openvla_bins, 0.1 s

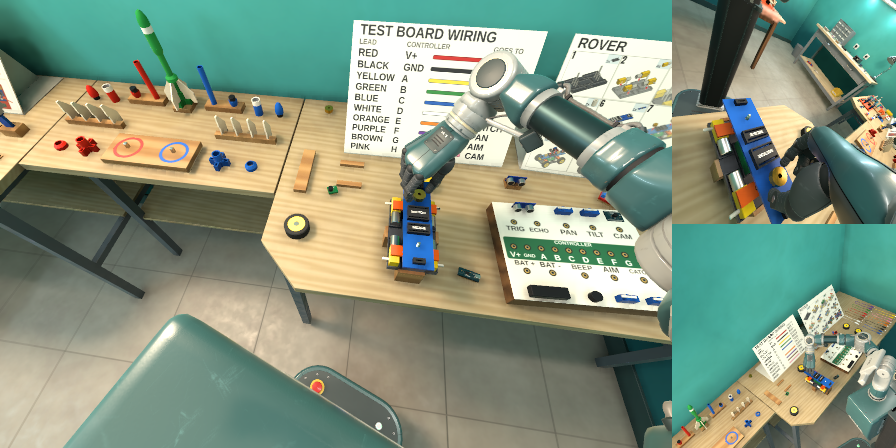R 168 -63 586, 0 53 85, -89 39 -24, 19, tips 15 23 124, 15 71 125, 6 44 74, -10 40 66, -21 39 60. Base. Head 28 58. Camera 1347, 0 -52 -85

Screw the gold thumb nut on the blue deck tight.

128 128 128 128 128 128 16 128 128 128 128 128 128 128 128 128 128 128 128 128 128 128 128 128 128 128 128
